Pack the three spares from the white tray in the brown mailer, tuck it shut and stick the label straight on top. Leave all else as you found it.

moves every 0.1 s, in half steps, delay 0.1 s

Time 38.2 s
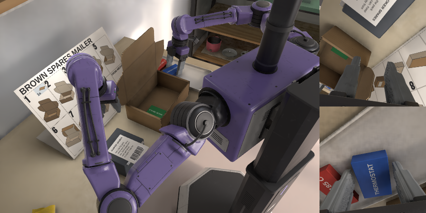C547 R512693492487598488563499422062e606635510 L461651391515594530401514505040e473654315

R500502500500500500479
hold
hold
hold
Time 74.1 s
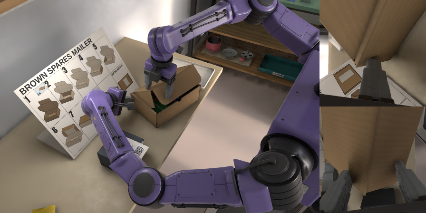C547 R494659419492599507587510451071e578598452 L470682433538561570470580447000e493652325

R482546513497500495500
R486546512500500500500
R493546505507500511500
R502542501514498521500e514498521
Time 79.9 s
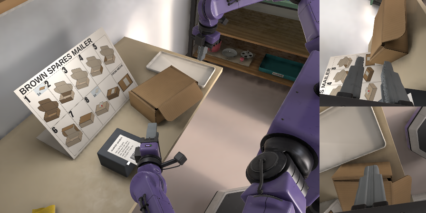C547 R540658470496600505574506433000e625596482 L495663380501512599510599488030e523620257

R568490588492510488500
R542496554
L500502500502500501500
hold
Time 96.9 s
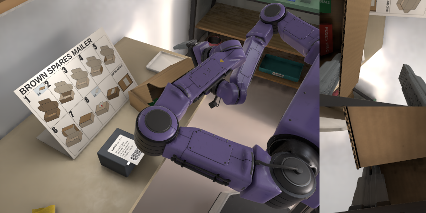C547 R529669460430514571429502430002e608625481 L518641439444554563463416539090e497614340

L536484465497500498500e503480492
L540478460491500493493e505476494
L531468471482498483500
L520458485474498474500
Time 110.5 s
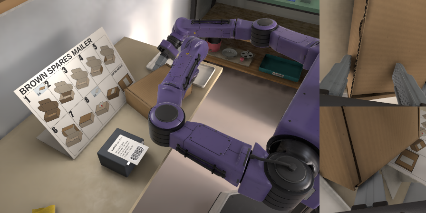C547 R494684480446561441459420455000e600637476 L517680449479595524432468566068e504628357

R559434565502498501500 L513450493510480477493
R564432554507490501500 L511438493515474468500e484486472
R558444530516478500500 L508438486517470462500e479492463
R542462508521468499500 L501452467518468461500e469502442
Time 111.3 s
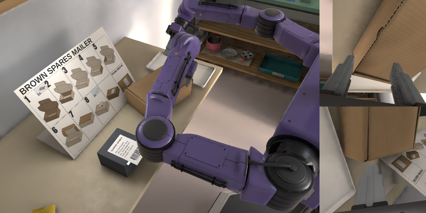C547 R506670489459569441471429436000e605629479 L518668440501594535410486540059e497627344

R523486480531456499500e488482493 L483514397510466459495e472534365
R523486477531456499500 L481516395511466457500e483540361
R523486477531454499500 L481514395511466457500
R522486479531456499500 L480514397510466459500
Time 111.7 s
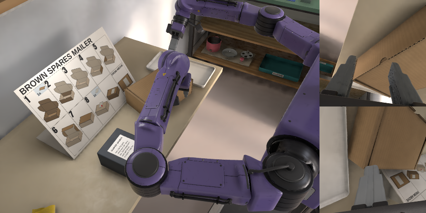C547 R509668486472579445488441420000e603626478 L516669425514590542403504523054e492631324

R523486480531454499500 L480512397510466459496
R523484480531456499500 L480514397510466459500
R523484480531456499500 L480512400510466459497
R521484481530456501500 L478512403511466460500
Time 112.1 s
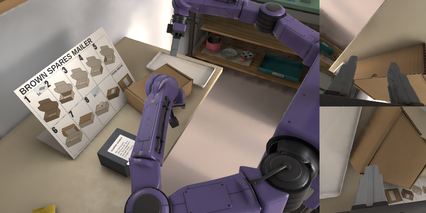C547 R512665483484587454508455411000e602622478 L513671409524583551403524506047e494635302

R522484482530456501500 L478510409511468460500
R521484483531456499500 L479508420516466461500
R521484483531456499500 L482504432517466462495
R521484483531456499500 L484502444519464464500
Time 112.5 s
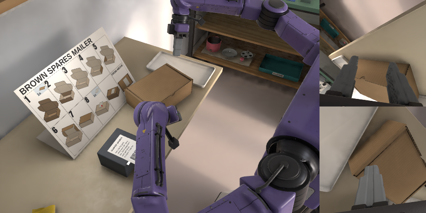C547 R515662480493594466530470409000e603618477 L510672396530573561410544492042e501635282

R519484482531456499500e504484501 L483502448520464465500
R520484485531456499500 L483500451520464465500
R518484484531456499500 L480500451520464465495
R518484484531456499500 L480500451520464465500
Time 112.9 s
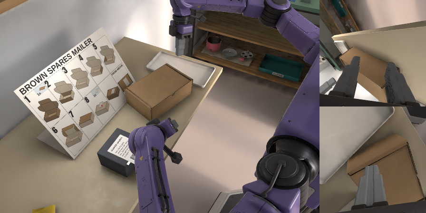C547 R517660477499598482550484415000e604615477 L508672388530560574423561481037e510632269

R518482484528456500500 L479500450520464465500
R514484486524464499500 L477498451522464466500
R510488490518472499500 L479498453522464466495e559470458
R507494495 L477498451521464468500
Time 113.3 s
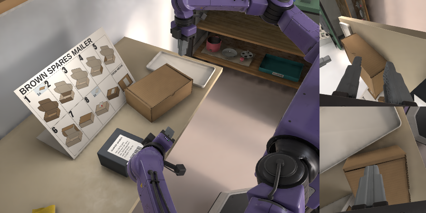C547 R520657473502600496568496427000e605612477 L504672380525547585440576476032e520628260

L477500451519464467500
L476500450519464467500
L475502452522464466500
L469504452522464466500
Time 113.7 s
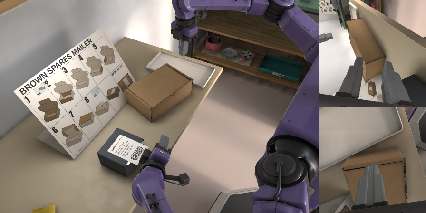C547 R520656473502600500571499430000e606612477 L501672373515534593459588475032e529624254

L465508451522464466503
L462512452522464466500
L459514452523464467497
L459514452523464467500
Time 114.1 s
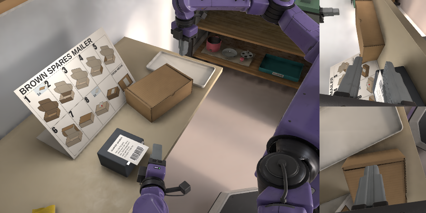C547 R520656473502600500571498430000e606612477 L496673366501521598480596479035e536625250

L457514451523464467500
L457516451523464467500e529512490
L459514452522466469500e525514492
L469512465517474475500e519510492
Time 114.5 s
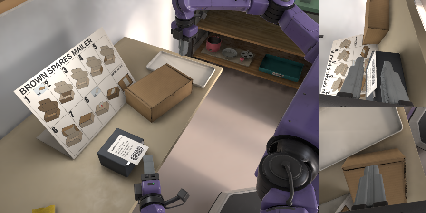C547 R520656473502600500571498430000e606612477 L489675359485510598500599490030e542627248

hold
hold
hold
hold
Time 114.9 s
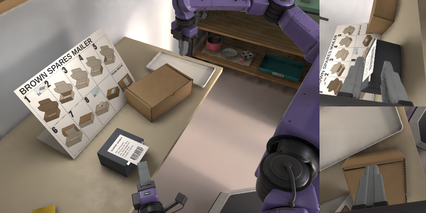C547 R520656473502600500571498430000e606612477 L486676355477506597510599496030e544629247

hold
L497500526
L493502551
L490502567
L491504562
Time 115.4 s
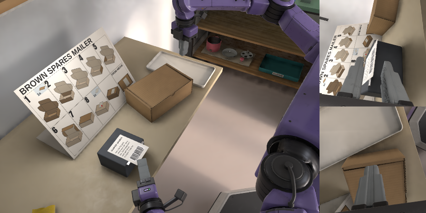C547 R520656473502600500571499430000e606612477 L485676359477506597510599496030e542630248

L494502543
hold
hold
L500500503500498500470
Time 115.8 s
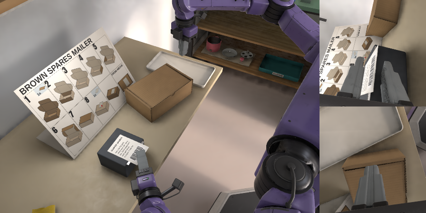C547 R520656473502600500571498430000e606612477 L484676366477506597510599496030e536633250

hold
hold
L500500500
L500500500498500499500
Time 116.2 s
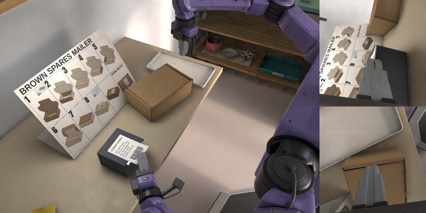C547 R520656473502600500571498430000e606612477 L484676366477506597509600497000e536633250

hold
hold
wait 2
L500488500
L500472500498502499500
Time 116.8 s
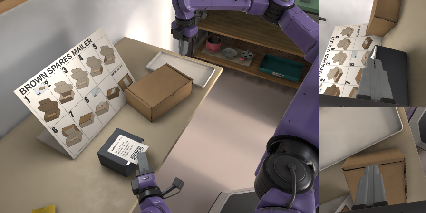C547 R520656473502600500571498430000e606612477 L484676366477506597510599496000e536633250

L499448502498504499500
L499430502498508499500
L501410506497510498500
L503400515498510496500
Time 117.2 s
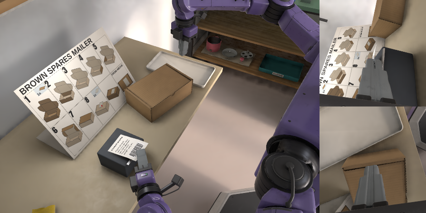C547 R520656473502600500571498430000e606612477 L484670366478507597510599495000e537631249

L511410547497512495500
L521432580497514495500
L531460612497514495500
L536482631497514495500
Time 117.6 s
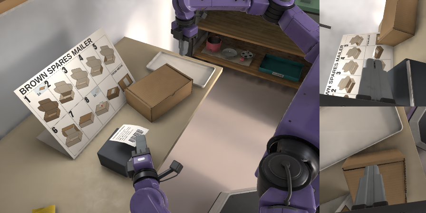C547 R520656473502600500571499430000e606612477 L485657371484509598512599493000e536626250

L540496639497514495500
L542502643497514495500
L543504642497512495500
L543506642495512496500
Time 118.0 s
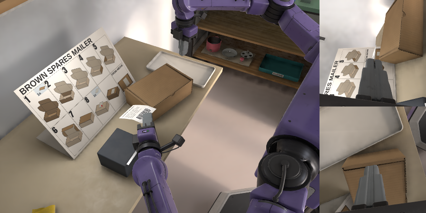C547 R520656473502600500571499430000e606612477 L490655391493511599515598490000e520630260

L543506642495512496500
L543506642495512496500
L543506642495512496500
L542506643497512495500
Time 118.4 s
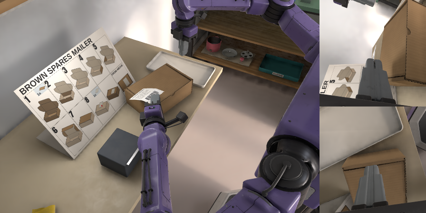C547 R520656473502600500571499430000e606612477 L497655413499514599517598487000e504633276

L542506643497512495500
L541506638497512495500
L531506602497510498500
L520504559
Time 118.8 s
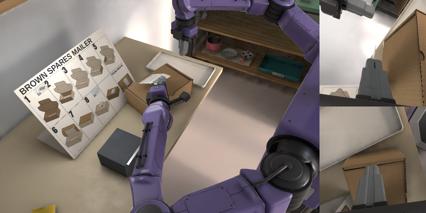C547 R520656473502600500571499430000e606612477 L503656435507515599519597484000e495635298

L507504523497502500500
hold
L500500500
hold
